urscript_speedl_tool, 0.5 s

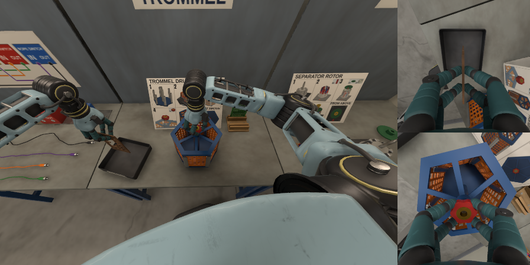R -9 467 331, 0 100 0, 66 0 76, 22, tips 18 -19 130, 19 19 130, -19 18 130, -19 -17 130. L -380 454 291, 0 100 0, 26 0 97, 0, tips 19 6 131, 19 -8 131, -19 -8 130, -19 6 130. Base. Camera 695, 0 83 55, 100 0 0

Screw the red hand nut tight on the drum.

speedl(in_tool([-0.002, 0.001, 0.000, 0.00, 0.00, -0.05]), a=5) # right
rq_move(239) # right
set_thumb([0.000, 0.000, 0.000]) # right
set_index([0.000, -0.001, -0.002]) # right
set_middle([0.000, -0.003, -0.002]) # right
set_ring([0.000, -0.003, 0.001]) # right
speedl(in_tool([0.000, 0.000, 0.000, 0.00, 0.00, 0.00]), a=5) # left
rq_move(255) # left
set_thumb([0.000, 0.000, 0.000]) # left
set_index([0.000, 0.000, 0.000]) # left
set_middle([0.000, 0.000, 0.000]) # left
set_ring([0.000, 0.000, 0.000]) # left
set_base([0.000, 0.000, 0.000])
